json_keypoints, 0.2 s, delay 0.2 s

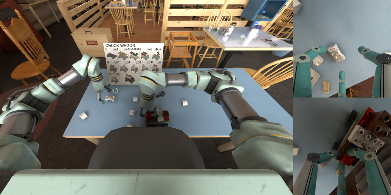R 380 -9 781, -6 -1 -100, -100 -2 6, 30, tips 0 -21 145, 22 11 146, -22 10 146. L 509 266 784, 0 0 -100, -99 16 0, 92, tips 0 54 146, 46 -27 147, -47 -27 147. Base. Head 0 52. Camera 102 1 1286, 62 0 -79, 0 -100 0
{"right": {"points": [387.8, -8.6, 901.0, 405.6, -8.8, 779.7, 355.3, -9.9, 782.8], "thumb": [0.0, -21.4, 145.1], "index": [22.0, 10.6, 146.0], "middle": [-21.6, 10.1, 145.5]}, "left": {"points": [509.4, 266.4, 903.6, 453.9, 275.1, 783.6, 564.4, 256.9, 783.5], "thumb": [0.0, 54.1, 146.4], "index": [46.4, -27.1, 146.8], "middle": [-46.8, -27.3, 146.8]}, "base": [0.0, 0.0, 0.000], "head": [-0.001, 0.901]}

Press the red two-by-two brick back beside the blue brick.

{"right": {"points": [387.8, -7.9, 904.8, 398.2, -8.2, 783.9, 362.6, -9.0, 786.1], "thumb": [0.0, -21.0, 145.0], "index": [17.9, 9.9, 145.0], "middle": [-16.2, 9.1, 144.7]}, "left": {"points": [509.4, 266.2, 903.6, 453.7, 275.1, 783.7, 564.6, 256.9, 783.5], "thumb": [0.0, 53.9, 146.4], "index": [46.7, -27.2, 146.8], "middle": [-47.2, -27.4, 146.8]}, "head": [0.002, 0.900]}
